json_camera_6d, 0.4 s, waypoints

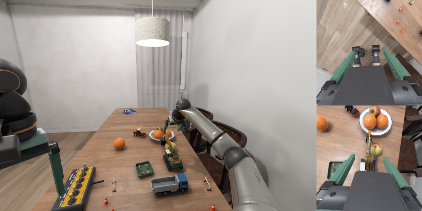R 77 145 756, -16 63 76, 96 -7 26, 80. L -239 186 242, 0 97 24, 63 -18 76, 80. Camera 1275, 0 -97 -24
{"right": {"position": [0.077, 0.145, 0.756], "rotation": [-0.214, -0.774, 0.596, 0.964, -0.068, 0.258], "gripper": 0.080}, "left": {"position": [-0.239, 0.186, 0.242], "rotation": [-0.778, -0.148, 0.611, 0.629, -0.184, 0.756], "gripper": 0.080}}

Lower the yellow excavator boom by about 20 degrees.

{"right": {"position": [0.079, 0.137, 0.749], "rotation": [-0.210, -0.779, 0.591, 0.964, -0.064, 0.258], "gripper": 0.080}, "left": {"position": [-0.239, 0.186, 0.242], "rotation": [-0.778, -0.148, 0.611, 0.629, -0.184, 0.756], "gripper": 0.080}}
